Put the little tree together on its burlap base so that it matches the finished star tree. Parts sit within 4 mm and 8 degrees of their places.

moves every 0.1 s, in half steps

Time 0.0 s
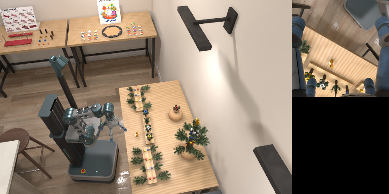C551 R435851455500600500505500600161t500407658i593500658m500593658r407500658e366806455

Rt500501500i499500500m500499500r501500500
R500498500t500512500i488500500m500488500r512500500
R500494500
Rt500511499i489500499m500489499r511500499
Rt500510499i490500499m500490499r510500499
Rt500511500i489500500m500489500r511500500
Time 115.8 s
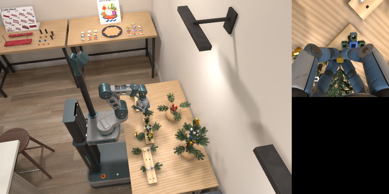C551 R492874516501600500600499504013t500484657i515500657m500516657r483500658e423792502

R516480398498574502500
R516480400498572500500
R514484401498572500500
R512492401500572500500
R516498400500572500500
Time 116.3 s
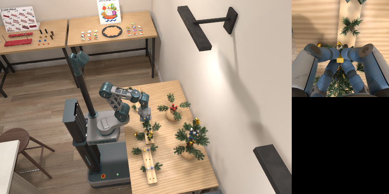C551 R496870489500600501581500441013t500484657i515500657m500516657r483500658e425793504

R520504402498572500500m499484491
R520508404498572500500m499484491
R520510404498572500500m499484491
R516518408498568500500m499484491
R515528418498560500500m498484491
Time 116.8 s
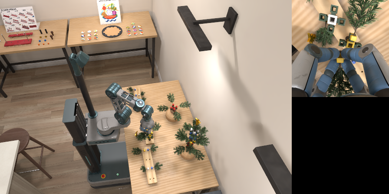C551 R501873464499600500529501404013t500484657i515500657m500516657r483500658e439789500

R511536445498542500500m498484492
R505538469498524498500m498484492
R501524488m498484492
Rm498484492
R500500500500500500500t500509496i487500494m498486493r516500492
Rt500507496i490500495m498489494r514500493
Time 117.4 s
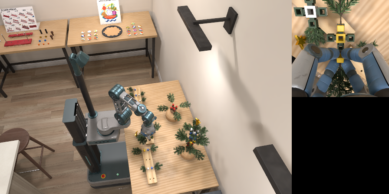C551 R502879458500600500513500401013t500485657i515500657m500516657r483500658e446788495

Rm498489495
R500500502m498488495
R502504504500498500500m498488495
R506506505500496500500m498488494
R506506503m498488494
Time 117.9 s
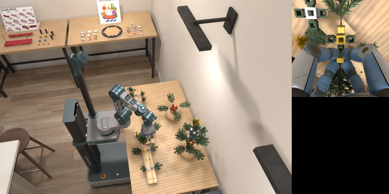C551 R502880459500600500514500401014t500484657i515500657m500517658r483500658e446788495

R502502500m498488494
Rm498488494
Rm498488494
Rm498488494
R500500498m498488494
R498500496498498498500m498488494
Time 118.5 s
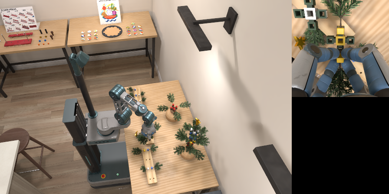C551 R503880458500600500515500401013t500484657i515500657m500516658r483500658e446788495

R500502498t499507497m498488494
R500504500500500500500m498488494r515500493
R500506502m498488494
Rm498488494
R500504502m498488494r515500492
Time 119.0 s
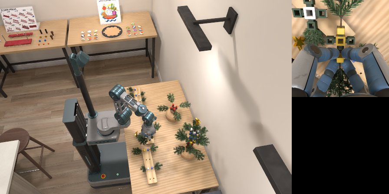C551 R502881459500600499515499401014t500484657i515500657m500516658r483500658e446788495

R500508502m498488494
R502510502i490500495m497488494
R502510502m497488494
R500510502m497488494
R500512502m497488494
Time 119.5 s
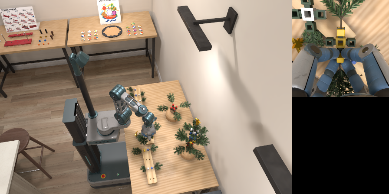C551 R503884459500600499515499401014t500484657i516500657m500516658r483500658e447788494

R502512502m497488494
R502510500m497487493r516500491
Rt499509496i487500493m497486492r517500491
R500502500t499510495i486500492m497484491r519500490
Rt499510495m497484491r518500490
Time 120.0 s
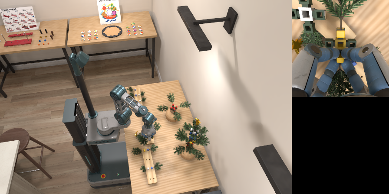C551 R503886459500600499515499401013t500484657i515500657m500516657r484500658e448788494

Rt499508496i489500494m497487493r515500492
Rt500505498i493500497m498491496r510500495
Rt500502499i497500499m499497499r504500498
Rt500499500i501500500m500501500r499500500
Rt500497500i503500500m500503500r497500500
Rt500496500i504500500m500503500r497500500
hold
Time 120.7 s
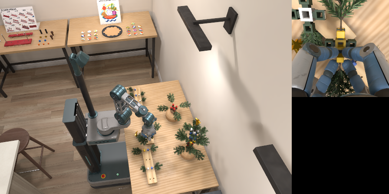C551 R503886459500600499515499401019t500481657i518500658m500519657r481500658e448788494

hold
Rr499500500
Ri501500500m500501500
R502496502
R502490504
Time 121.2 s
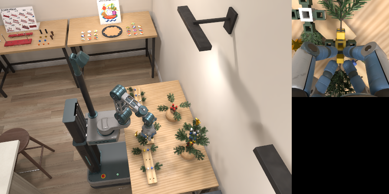C551 R503885459500600499515499401023t500479658i521500658m500521658r479500658e448788494

R502484504
R502482500
R500482498
R500482498
R500488500
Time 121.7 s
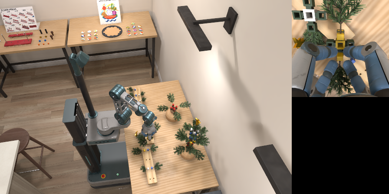C551 R503881459500600499515499401023t500479658i521500658m500521658r479500658e446788495

hold
hold
hold
hold
hold
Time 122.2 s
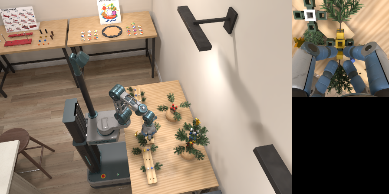C551 R503880459500600499515499401023t500479658i521500658m500521658r479500658e446788495

hold
hold
hold
hold
hold
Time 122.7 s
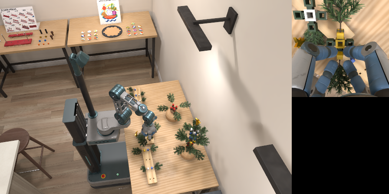C551 R503880459500600499515499401023t500479658i521500658m500521658r479500658e446788495

R502482506500502500500t500496500i504500500m500504500r496500500
R505470510t500488500i512500500m500512500r488500500
R507486515500502500500
R507512515500502502500
R505516510
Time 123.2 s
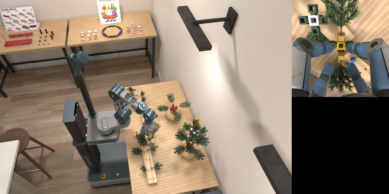C551 R505878462500600499514499401045t500468658i532500658m500532658r468500658e446788496

hold
hold
hold
R504518500
R508538501502500498500
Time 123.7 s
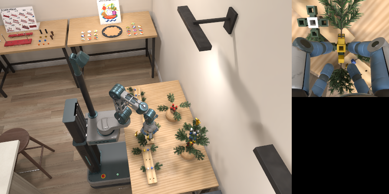C551 R505880462500600499513499401047t500467658i533500658m500533658r467500658e447788496

R506548501
R502548502
R500536502
R500524500
R500512498
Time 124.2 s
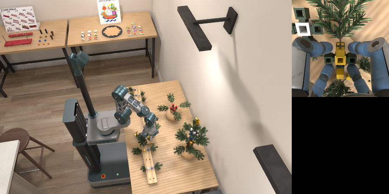C551 R506891463500600500513500401047t500467658i533500658m500533658r467500658e452788493

hold
R500500500
hold
Rt500505500i494500500m500494500r506500500
hold
Rt500505500i494500500r506500500
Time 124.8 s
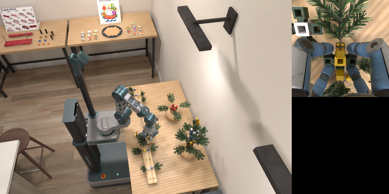C551 R506891463500600500513500401040t500471658i529500658m500529658r471500658e452788493

Rt500505500i494500500m500494500r507500500
Rt500505500i494500500m500494500r506500500
Rt500505500i494500500m500494500r507500500
Rt500505500i494500500m500494500r507500500
Rt500502499i496500498m500497498r505500498
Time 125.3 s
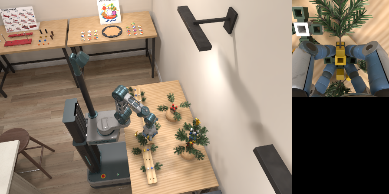C551 R506891463501600500513500401028t500477658i523500659m500523659r477500659e452788493

Rt500504497i492500496m500492496r509500495
Rt500507496i487500494m500487494r513500493
Rt500508497i486500494m500486494r514500493
Rt500507497i487500494m500487494
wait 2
R500500498502500498500
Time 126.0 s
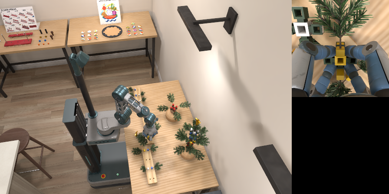C551 R506891463501600500513500401026t500478657i522500658m500522657r478500658e452788493

R498500496504500498500
R498494496504500498500
R500490498
R500484500
R500480500
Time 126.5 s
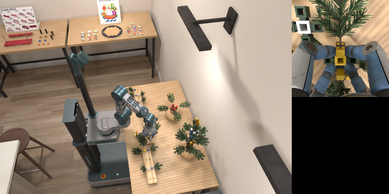C551 R506889462502600502513502401026t500478657i522500658m500522657r478500658e451788493

R500478500
R500478502
R500484502
hold
hold
hold
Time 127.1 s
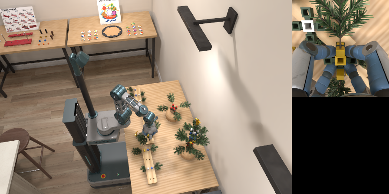C551 R506885462502600502513502401026t500478657i522500658m500522657r478500658e449788494

R500494498500502502500
R500490498502504502500
R500490498502514502500
R500490498500528500500
R500494500500544500500
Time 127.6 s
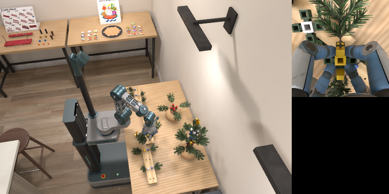C551 R506883462501600503503503400026t500478657i522500658m500522657r478500658e449788494

R500496502500556500500
R500498500500566500500
R500500500498572500500
R500500500498574500500
R500500502500576500500
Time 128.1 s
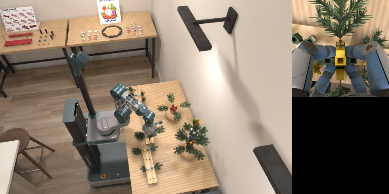C551 R506883462502600501445502416026t500478657i522500658m500522657r478500658e449788497

R500500502500576500500
R500500502500574500500
R500502502500570500500
R498506500500564500500
R500508500500554500500
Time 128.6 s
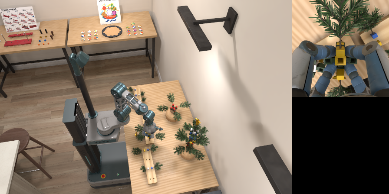C551 R506884462503600500405502468026t500478657i522500658m500522657r478500658e449788499

R500508500500542500500
R500504500500522500500
hold
R500500500500500500500
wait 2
R500502500
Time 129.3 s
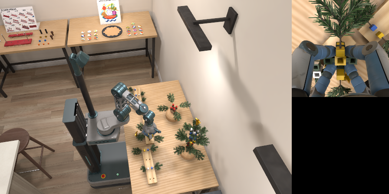C551 R506885462502600499401502487026t500478657i522500658m500522657r478500658e450788499

R500504500
R500506500
R500508498498500500500
R500508500
R500506500
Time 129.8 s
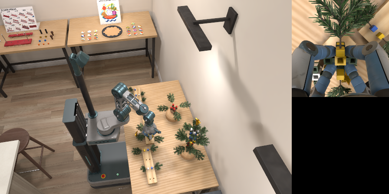C551 R506887462502600498401502487026t500478657i522500658m500522657r478500658e451788499

R500506500
R500506500
R502508500
R500500500
hold
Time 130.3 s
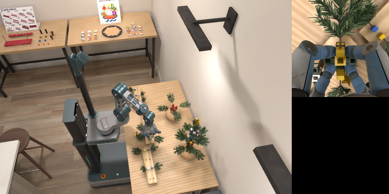C551 R506887462502600498401502487025t500478657i522500657m500522657r478500658e451788499

hold
hold
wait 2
R500492500
R500488502502500500500
R500490502
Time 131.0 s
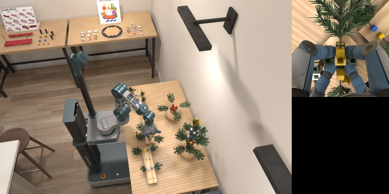C551 R506886463502600499401502487025t500478657i522500657m500522657r478500658e450788499

Rt500505498i487500493
hold
hold
hold
R500504500
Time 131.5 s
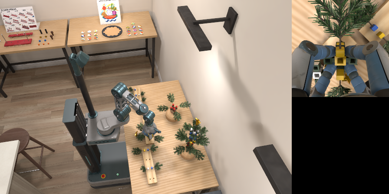C551 R506886463502600499401502487026t500478657i522500657m500522657r478500658e450788499

R500506502
R502508502
R500508500
R500506500
R500506500
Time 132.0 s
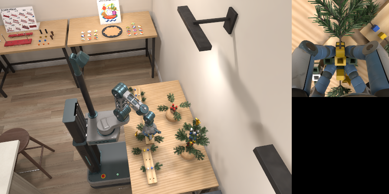C551 R506887463502600499401502487025t500478657i522500657m500522657r478500658e451788499

R500500500
hold
hold
hold
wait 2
R500492500
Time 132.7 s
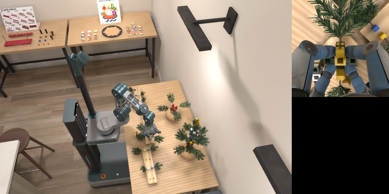C551 R506887463502600499401502487025t500478657i522500657m500522657r478500658e451788499

R498488502
R498490502
hold
hold
hold
R500502498
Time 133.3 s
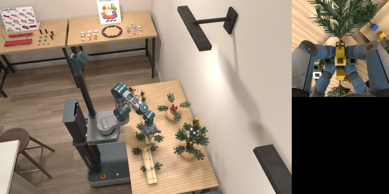C551 R506886463502600499401502487025t500478657i522500657m500522657r478500658e450788499

R500504496500500502500
R500506496
R500506498
R500506500
R500506500i488500495r514500493
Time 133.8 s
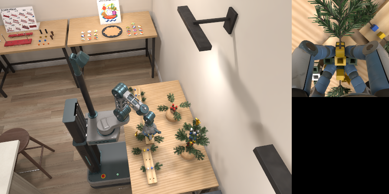C551 R506887462502600499401501487025t500478657i522500657m500522657r478500658e451788498

R500506500
R500508500
R500508500
R500508502
R500508502
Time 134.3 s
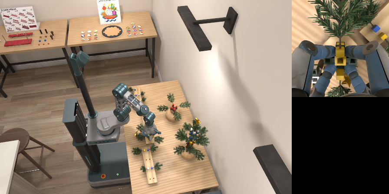C551 R506889463501600499401501487025t500478657i522500657m500522657r478500658e452788498

R500508500
R500508500
R500508498
R500506498
hold
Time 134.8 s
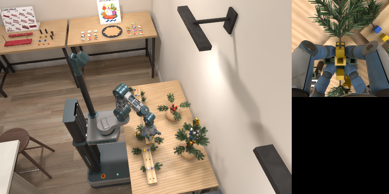C551 R506891462501600499401501487025t500478657i522500657m500522657r478500658e453788497

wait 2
Rt500503499i494500497m500494497r507500497
Rt500499500i501500500m500499500r501500500
Rt500498500i502500500m500502500r498500500
Rt500496500i504500500m500504500r496500500
Rt500491500i509500500m500510500r489500499
Rt500491500i509500500m500511499r489500499
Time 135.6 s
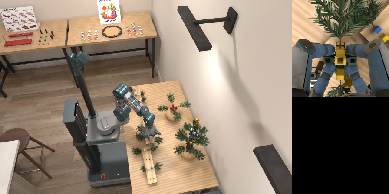C551 R506891462502600499401501487039t500471657i529500657m500529658r471500658e453788497

Rt500494500i506500500m500507500r493500499
Rr498500500
R500494500
R500484500
R498474500
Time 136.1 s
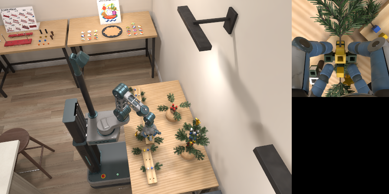C551 R506889462502600499401501487048t500467657i533500657m500534657r467500657e453788498

R500468500
R500464500
R500462502
R500470502
R500486500
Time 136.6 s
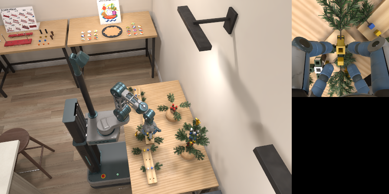C551 R505881463502600499401502487048t500467657i533500657m500534657r467500657e449788500

hold
hold
hold
R498490494500494500500t500511500i489500500m500488500r512500500
R495482484500484500500
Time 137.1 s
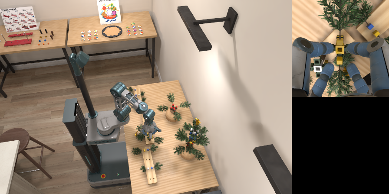C551 R505879462502600499401502484038t500472657i528500657m500529658r472500658e448788500

R487488465500468502500t500508500i493500500m500492500r508500500
R478502450500452502500t500502499i494500498m500494498r506500498
R474520430500436502500t500502500i498500500m500498500r502500500
R471532420500428502500t500502499i496500498m500495498r504500498
R473540422500430502500t500505498i493500497m500492497r508500497
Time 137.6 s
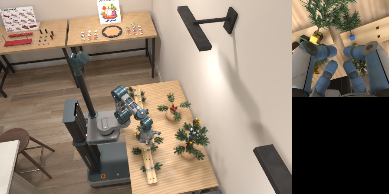C551 R499883445500600500423500437023t500478656i521500656m500520656r480500656e451788493

R476542432500438502500t500501501i500500501m500500501r500500501
R482538453500456500500t500500501i499500500m500499500r501500500
R488532473500474500500t500502499i496500498m500496498r504500498
R493518489t500499500i502500501m500503501r497500501
R498506496498496500500t500499501
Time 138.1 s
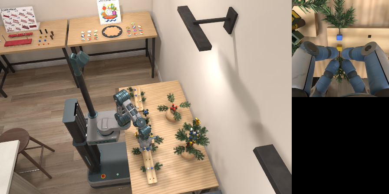C551 R495891436500600501444500417019t500480656i518500655m500518656r483500656e455788483

hold
hold
R498522504500502500500
R497544506
R497552506
